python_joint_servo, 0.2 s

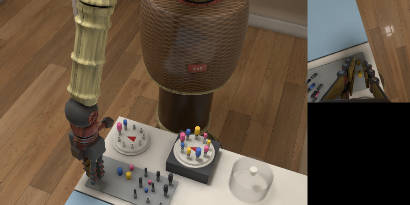R joints 35 49 35 77 1 19 4, 506 -332 46, 1 0 -100, -64 -77 -1, 19. Torso joints 416. Camera 1174 -181 1058, -69 3 -73, 3 100 1
arm.servo_j([0.613, 0.847, 0.602, 1.344, 0.019, 0.340, 0.067])
arm.gripper.move(0.019)
torso.move(0.416)

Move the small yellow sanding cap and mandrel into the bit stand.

arm.servo_j([0.612, 0.878, 0.605, 1.323, 0.020, 0.328, 0.066])
